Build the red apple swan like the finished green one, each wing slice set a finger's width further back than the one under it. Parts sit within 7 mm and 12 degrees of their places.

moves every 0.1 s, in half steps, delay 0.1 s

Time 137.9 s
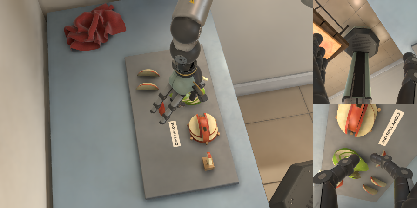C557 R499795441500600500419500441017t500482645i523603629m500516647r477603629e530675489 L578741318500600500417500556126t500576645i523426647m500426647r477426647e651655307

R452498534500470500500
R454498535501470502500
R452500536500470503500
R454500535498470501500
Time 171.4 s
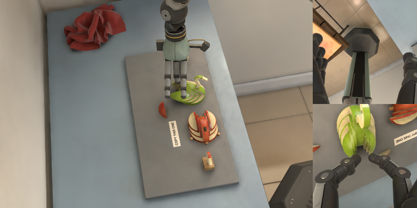C557 R494799465500596474487474404011t500485645i523602629m500514647r477602629e540668495 L578741318500600500417500556126t500576645i523426647m500426647r477426647e651655307

R500498524494548502500
R504500526494548502500
R504500526493550504500
R504500526491550502500
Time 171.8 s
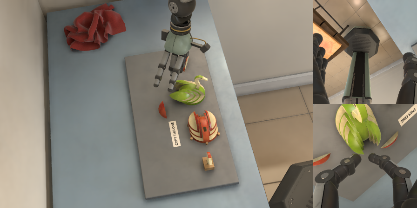C557 R494800470489595471453470417011t500485645i523602629m500514647r477602629e547669500 L578741318500600500417500556126t500576645i523426647m500426647r477426647e651655307

R505500527491548502500
R506502529493548504500
R508502527493548504500
R510502526493548504500
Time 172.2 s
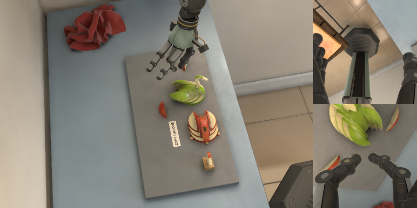C557 R494800476477593472427464441011t500485645i523602629m500514647r477602629e554670505 L578741318500600500417500556126t500576645i523426647m500426647r477426647e651655307

R510502526493550504500
R512504526494548502500
R514506528493548504500
R519510531494548505500
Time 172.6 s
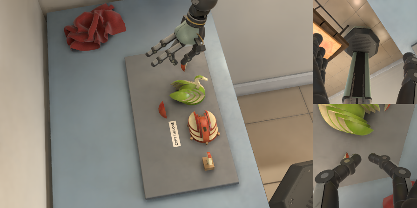C557 R496801482466591478412460473011t500485645i523602629m500514647r477602629e562672509 L578741318500600500417500556126t500576645i523426647m500426647r477426647e651655307

R529514533495548507500e522508510
R534518536495550507500e503498500
R538520538497550508500e488496495
R532524533497548508500e475502493
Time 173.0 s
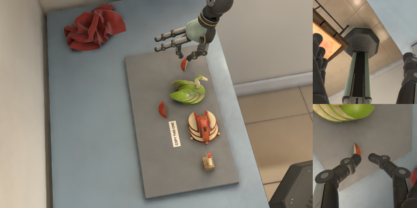C557 R500804489456589487410456505011t500485645i523602629m500514647r477602629e566673511 L578741318500600500417500556126t500576645i523426647m500426647r477426647e651655307

R524526527497544508500e475516498
R509526519498530504500
R498522507500512503500
R493516501
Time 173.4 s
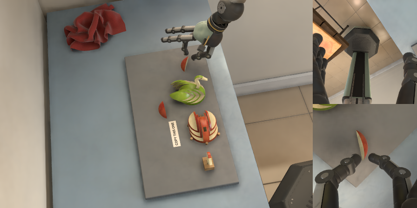C557 R504811495450586500418452533011t500485645i523602629m500514647r477602629e562675511 L578741318500600500417500556126t500576645i523426647m500426647r477426647e651655307

R495510497500500500500
R499504498
hold
hold
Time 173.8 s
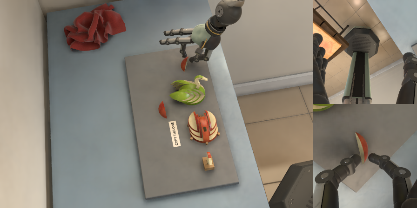C557 R503813495449586500419452533011t500485645i523602629m500514647r477602629e560678511 L578741318500600500417500556126t500576645i523426647m500426647r477426647e651655307

R501500502500502500500t500502500m500498500
R498504501500504500500t500504499i500499501m500495498r500499501
R498506501t500502500i500500499m500499500r500500499
R500506503500504500500i500500499r500500499
R500504503i500501499m500501501r500501499
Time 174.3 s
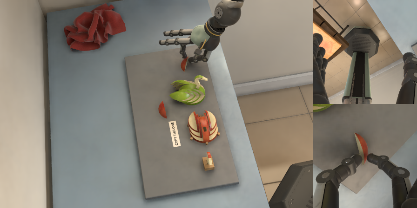C557 R502814495450586501419452535007t500487645i523602629m500511646r477602629e559679511 L578741318500600500417500556126t500576645i523426647m500426647r477426647e651655307

R500504503500502500500
R501502502500502500500i500500501r500500501
Ri500500501r500500501
hold
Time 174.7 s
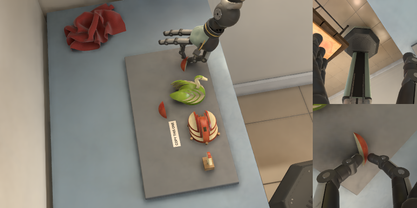C557 R502815495450586502420452536006t500488645i523603628m500512647r477603628e558680511 L578741318500600500417500556126t500576645i523426647m500426647r477426647e651655307

Rt500498501
Rt500500501m500498500
Rt500504501m500495500
Rm500495500
Rt500502500m500497500
